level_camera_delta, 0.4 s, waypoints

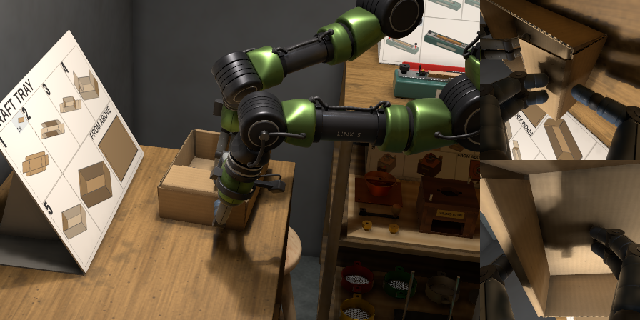R 21 802 1440, -8 100 4, -20 3 -98, 79, tips 0 -49 146, 12 45 145, -12 48 146. L 6 755 1233, -21 69 69, -16 68 -72, 26, tips 0 22 129, 12 -21 130, -12 -21 130. Camera 1642, 3 48 87, 100 -6 0

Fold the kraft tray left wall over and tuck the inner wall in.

R501501500502501502513t500501500i500526499m500500500 L499518503472500506502t500501500i500497502m500500500
